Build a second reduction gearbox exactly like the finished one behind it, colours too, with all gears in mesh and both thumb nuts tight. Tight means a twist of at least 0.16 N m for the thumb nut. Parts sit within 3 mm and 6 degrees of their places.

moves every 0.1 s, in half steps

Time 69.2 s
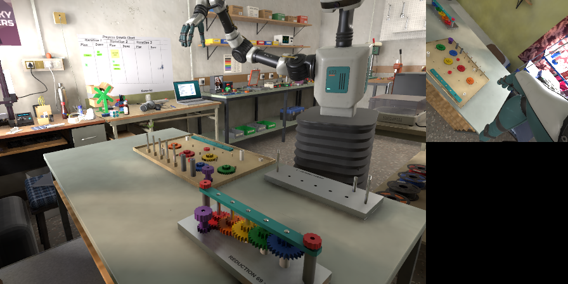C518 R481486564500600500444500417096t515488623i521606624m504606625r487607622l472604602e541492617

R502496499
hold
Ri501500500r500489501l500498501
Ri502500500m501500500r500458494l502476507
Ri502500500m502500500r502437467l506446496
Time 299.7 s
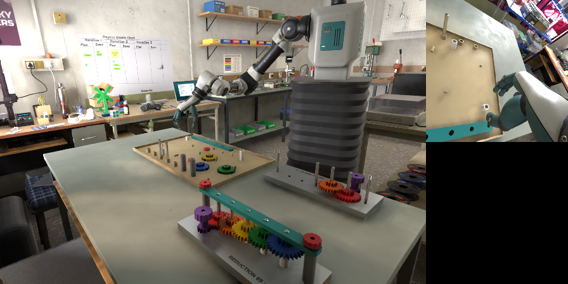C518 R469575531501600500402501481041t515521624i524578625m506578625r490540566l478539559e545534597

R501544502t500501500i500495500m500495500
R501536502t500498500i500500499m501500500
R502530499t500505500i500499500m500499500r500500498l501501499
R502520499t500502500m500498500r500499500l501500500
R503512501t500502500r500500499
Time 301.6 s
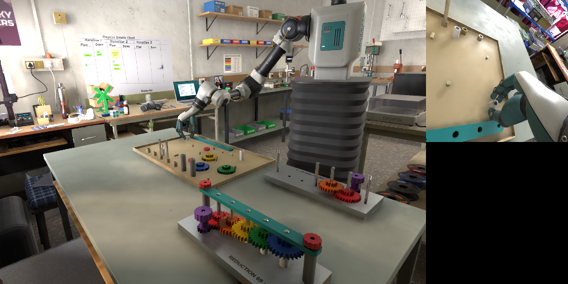C518 R468585531500600500402500481015t515531624i524561625m506561625r490540566l479539560e549538594

Rt500504500i500495500m500495500
Rt500504500i500495500m500495500
Rt500499500i500494500m500500499
Rt500502499i500499499m500499499
Rt500507498i499498499m500497499r500500499l500500499
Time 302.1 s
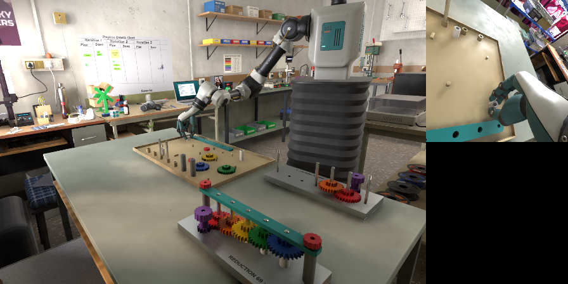C518 R468585531500600500402500481010t515531625i524555626m506558625r490540566l479539560e549538594

Rt501510498m500496499r500500497l500500497
Rt501507498
Ri499497499r500500497l501500497
Rr500500497l501500498
Rl500500498
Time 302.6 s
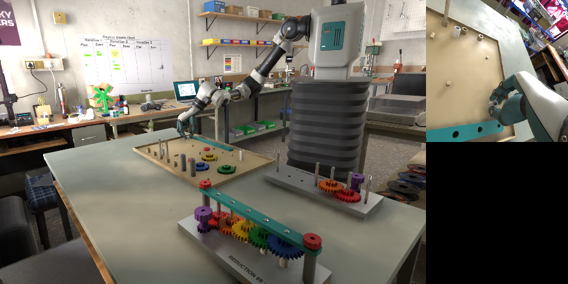C518 R468585531500600500402500481009t515533624i523556626m506557626r490540562l479539556e549538594

Rr500500497l500500498
Rm500496498l500501498
Rr500501498
Rt500506499l500501499
Rr499501499l500501499
hold
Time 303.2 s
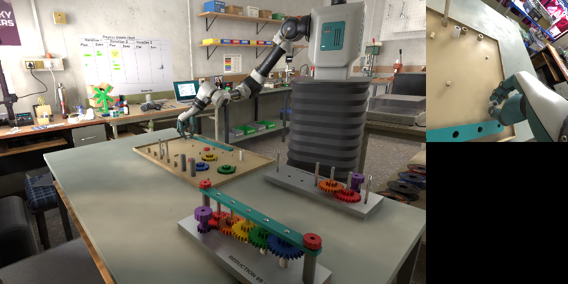C518 R468585531500600500402500481009t515533624i523556626m506557625r490541559l479541553e549538594

Rt500507498r499501499
Rt500508498r500501499
Rl500500499
R501496497m500496498r500501499
Rr500501499
Ri500496499
Rm499495498r500500499
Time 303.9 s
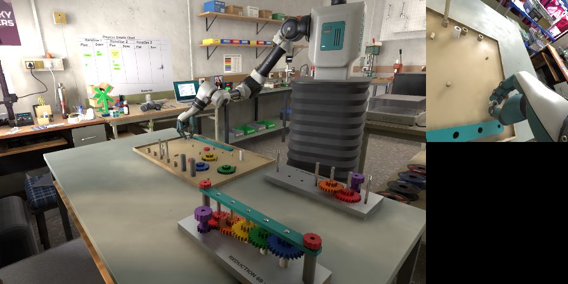C518 R468585531500600500402500481008t515533624i524556626m507557625r490543557l478541552e549538594

R502492499l500501499
R502482499t500508498
R500468500
R502454499
R506438493
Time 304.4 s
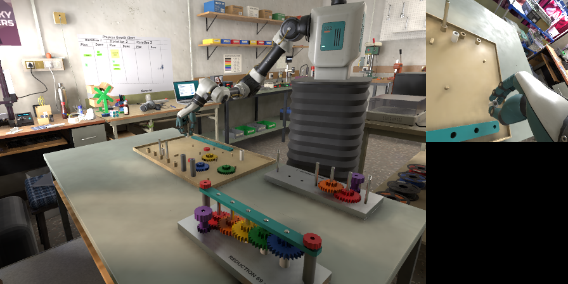C518 R468580531500600500402500482008t515534624i524556626m506557625r490542556l478542551e547536596

R509424485
R518424469500498500500
R526434453
R534452436
R540464425500498500500
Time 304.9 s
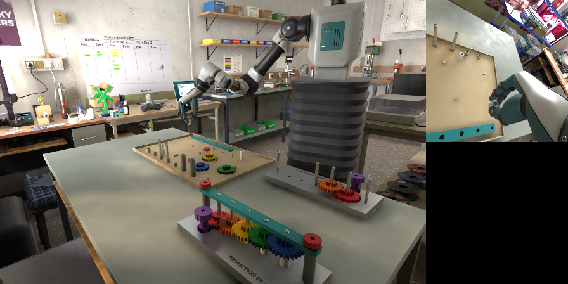C518 R473564522500600500402500481008t515534624i524556626m506557625r490542556l478542551e545537589

R545474421
R545478421
R546482423
R546486423500498500500
R544490423
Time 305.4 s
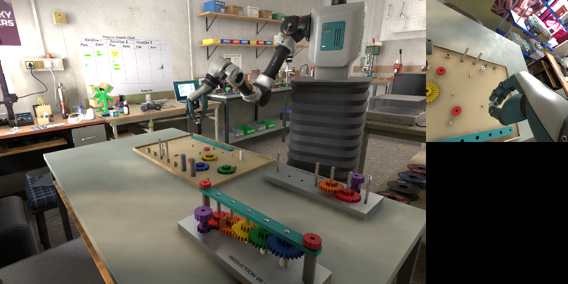C518 R484559502500600500402500480008t515534624i524556626m506557625r490543556l478542551e556545562

R543490422500498500500
R543494422
R545496421500498500500
R544496423
R544494423
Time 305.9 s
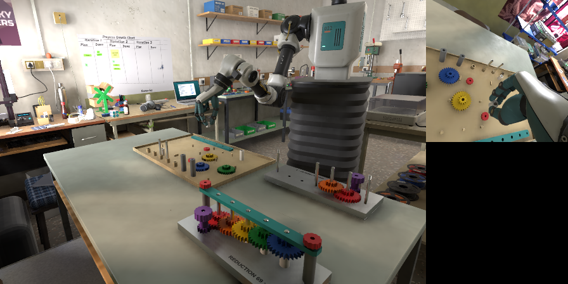C518 R495558482500600500402501478008t515534624i524556626m506557625r490543556l478542551e568543540

R544494423
R543496422500498500500
R542498422
R541498427498498501500
R542496429
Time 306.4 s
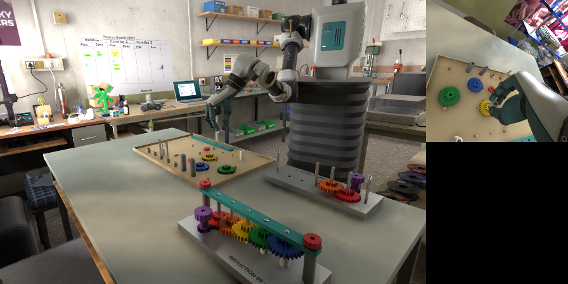C518 R505558462500600500403500477008t515534624i524556626m506557625r490543556l478542551e577537525

R541496431
R536494440
R528496454
R518496471
R512498482
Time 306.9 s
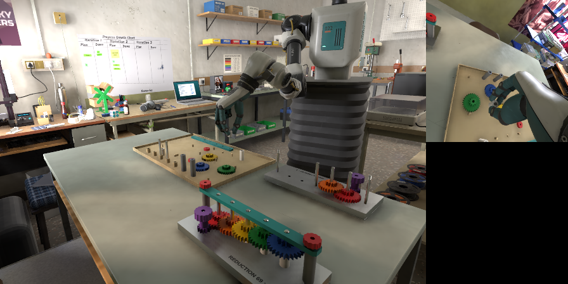C518 R512558448500600500403500477008t515534624i524556626m506557625r490542556l478542551e581531516

R508498492
hold
hold
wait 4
R503496503
hold
